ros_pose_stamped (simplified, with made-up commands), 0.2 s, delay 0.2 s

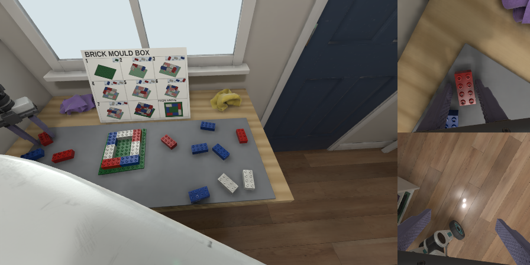R 271 -500 121, 0 0 -100, -71 -71 0, 128. L 252 767 26, 0 0 -100, 91 -41 0, 46. Base. Head 22 51. Camera 141 29 530, 58 24 -78, 38 -93 0
right_pose: {position: {x: 0.2712, y: -0.4996, z: 0.1208}, orientation: {x: 0.924, y: -0.382, z: 0.001, w: 0.000}}
right_gripper: {position: 0.1280}
left_pose: {position: {x: 0.2517, y: 0.7671, z: 0.0263}, orientation: {x: 0.839, y: 0.545, z: -0.001, w: 0.001}}
left_gripper: {position: 0.0462}
base: {forward: 0.0000, left: 0.0000, turn_left: 0.000}
head: {pan: 0.385, tilt: 0.891}

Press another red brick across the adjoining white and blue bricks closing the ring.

right_pose: {position: {x: 0.2712, y: -0.4997, z: 0.1207}, orientation: {x: 0.924, y: -0.382, z: 0.001, w: 0.000}}
left_pose: {position: {x: 0.2520, y: 0.7667, z: 0.0263}, orientation: {x: 0.839, y: 0.545, z: 0.000, w: 0.001}}
left_gripper: {position: 0.0000}
base: {forward: -0.0001, left: 0.0000, turn_left: 0.000}
head: {pan: 0.383, tilt: 0.890}
